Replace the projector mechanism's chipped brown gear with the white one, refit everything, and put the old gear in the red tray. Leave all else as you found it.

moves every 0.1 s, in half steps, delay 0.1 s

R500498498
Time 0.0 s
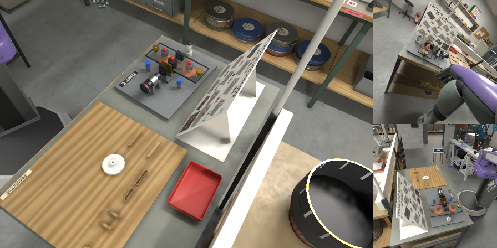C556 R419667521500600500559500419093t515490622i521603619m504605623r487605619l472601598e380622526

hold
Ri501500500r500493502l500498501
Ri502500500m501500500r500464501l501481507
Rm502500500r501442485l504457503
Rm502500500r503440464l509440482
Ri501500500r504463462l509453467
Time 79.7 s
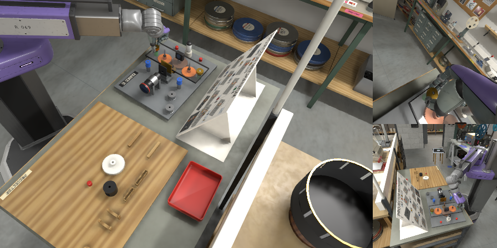C556 R480694481501600500509500600023t519527622i524564623m507566622r492528569l483530559e456642449

Rt498500499i500501500
Rt498497499i500503500m500504500
Rt497493500i499510500m500508500r500501503l500501505
Rt497492500
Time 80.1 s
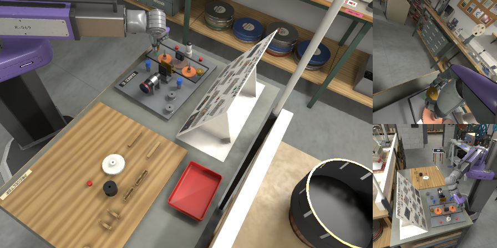C556 R480694481501600500501500600027t518525621i524567623m507568622r492528569l483530559e458642449

Rt498496501i500506500r500501503
Rr499501503l499501506
R498498498500520500500r499501503
R498498500500548500500t500501500r500501503l499501505
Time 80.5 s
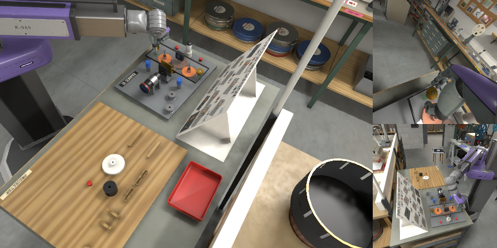C556 R480694481500600500501500600041t515519622i524575623m507575622r492530573l483531565e458642449

R498498500500580500500r500501503
R498498498500604500500l500501502
R498496498500618500500l500501502
R498496498500622498500
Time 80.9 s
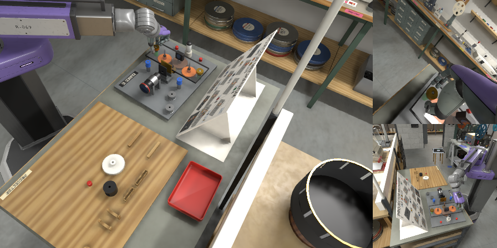C556 R480694481499600500546501589041t515520622i524575623m507575622r491531578l482532569e446642450

R498496500498622498500
R498498502498620498500
R500498502498620496500
R500498500498622496500l501500500
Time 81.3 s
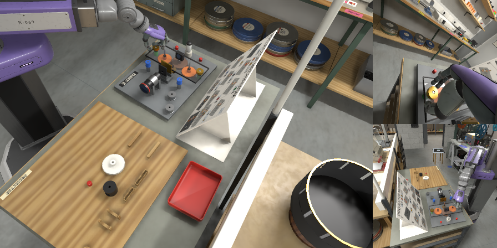C556 R480694481498600500596502528041t515520622i524575623m507575622r491531578l481532570e431642462

R500496500498624496500
R500496500498626498500i500499500m500501501
R500496500498624498500t500504500i500496500m500497501
R502498498498624500500t500505500i500494500m499496500
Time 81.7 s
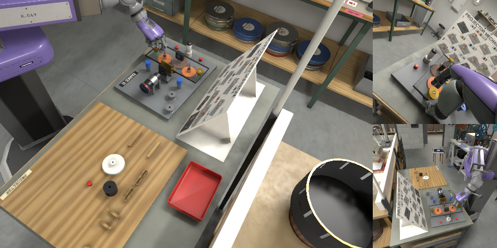C556 R480694481499600501586501448040t515520622i524575623m507575622r491531578l482532570e432642480

R500498500496612500500t500505500i500494500m500494500
R500498500496594502500t500504500i500494500m500494500
R500496500498548502500t500504500m500495500
R500496498498488502500t500501500i500499500m500499500
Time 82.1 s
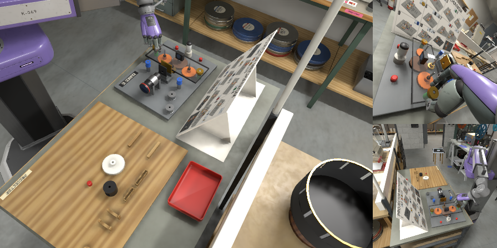C556 R480694481501600500528500404029t515525622i524568623m507570623r491531578l482532570e446642494

R498498498500432502500t500505498i499496499m500496498r500500498
R498498498500398500500t501513496i499492498m500492497r500499496l501499497
R498498498500382500500t502520493i498489497m499489496l502499496
R498496498500376498500t502520492i499489497m499489496r500499496
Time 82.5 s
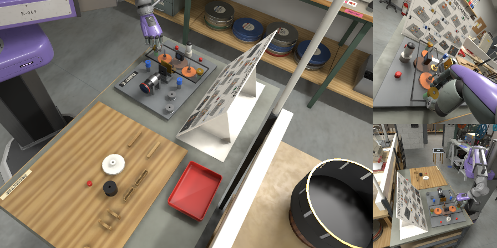C556 R480694481499600500555501417022t516529621i524565623m507567622r491531577l482532569e440642490

R498496498502376500500t501521492i499489497m499489496r500499496l502499496
R498496496502376498500m500489496r500499496l501499496
R500496496502378498500r500499496l501499496
R500496496502380498500t500519493i498490498r500499496l501500496
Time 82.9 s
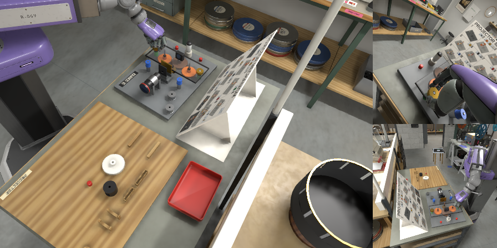C556 R480694481498600499599502484020t517530621i524563622m506566622r492530573l483530564e429642472

R502496496502382498500t499516494i498492498m500491497r500499496
R502498496504380500500t499514495i498493499m500492498r500499496l500500498
R502498496504376500500t498511496i499495499m500494498r500499496l500500498
R502498498504376500500t497509497i499496499m500496499r500500496
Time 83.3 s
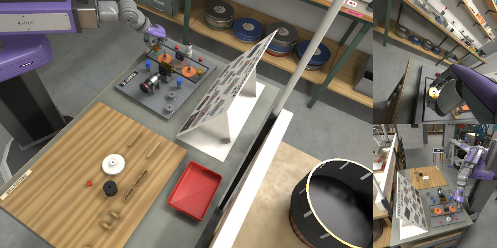C556 R480694481499600498580502560020t517530621i524564623m506566622r492528569l484530559e435642456

R502498498502384500500t499505498i500498499m500498499r500500499
R504498498502404502500t500501500i500501500m500500499r500500502l500500501
R504498498502448502500t500501500m500501500
R504498500502506502500t499500500i500501500m500501500
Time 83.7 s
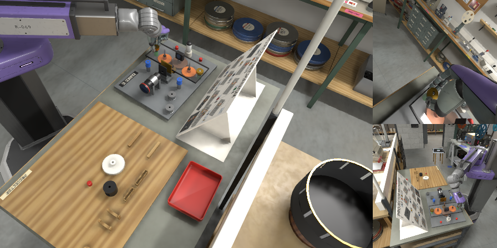C556 R480694481501600499516501599022t518528621i524564623m506566622r492528567l483530558e453642450

R500498500502562500500m500502501
R498498500500598500500t498500499i500501500m500502500
R496498498500616500500t499497499i500505500m500505500l500500501
R498498498500622500500t499493500i499510500m500507500r500502505l500500504
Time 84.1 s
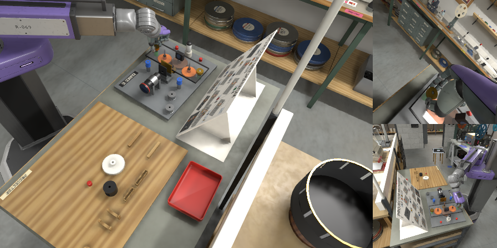C556 R480694481500600500543501590026t517526621i524566623m506568623r492528569l483530559e447642450

R498498500500624498500i500508500l500501508
R498496502500620498500t499496501i500504500r499502507
R498496502498618496500r499501503l499502506
R500496502498620498500t499500500r499501503l499502504
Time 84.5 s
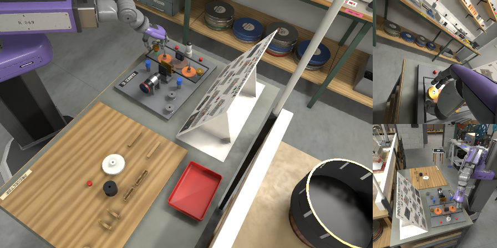C556 R480694481498600500595502531040t516520622i524575623m506575623r492530574l483531565e431642461

R502496500498624498500l500501503
R502496498498624498500l500501502
R500496496496626498500t500503500i500498500m500497500l500500502
R500498496496624500500t500505500i500496500m500496500
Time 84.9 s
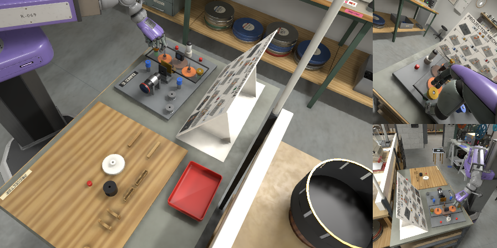C556 R480694481499600502588502452040t515520622i524575623m506575623r491531578l482532569e431642479

R500498498496616500500i500496500m500496500
R500498500498598502500t500504500i500496500m500496500
R500498500498570502500t500503500i500496500m500496500
R500498498498538502500t500503500i500496500m500496500
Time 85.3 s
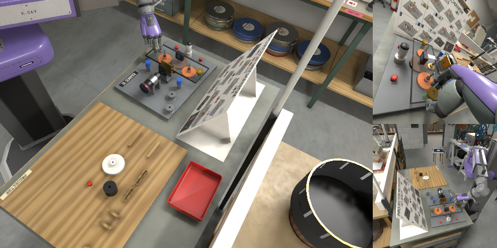C556 R480694481501600501530501405031t515524622i524571623m506570623r491531578l482532570e445642494

Rt500504500i500497500
Rt500504499i500499500m500498499
Rt501511497i499496499m500495498r501499496l501500497
Rt501509497m500496498l502499496
